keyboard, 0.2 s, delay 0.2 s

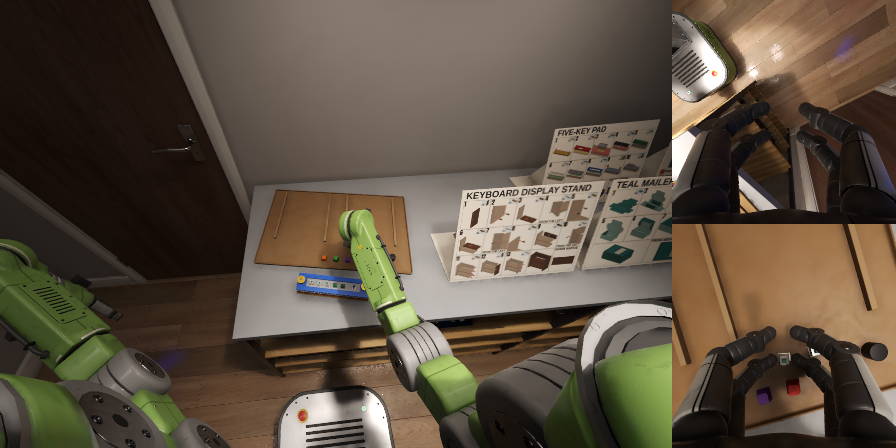R 88 740 486, 14 91 38, 94 0 -34, 14, tips 18 -16 147, 18 14 146, -18 16 147, -18 -16 147. L -562 628 202, 0 100 0, -89 0 45, 31, tips 18 23 147, 18 -23 147, -18 -24 146, -18 23 146. Base. Head -6 52. Camera 767, 0 79 61, 100 0 0

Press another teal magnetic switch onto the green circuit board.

R> x14 thumb 0 3 0 index 0 -3 0
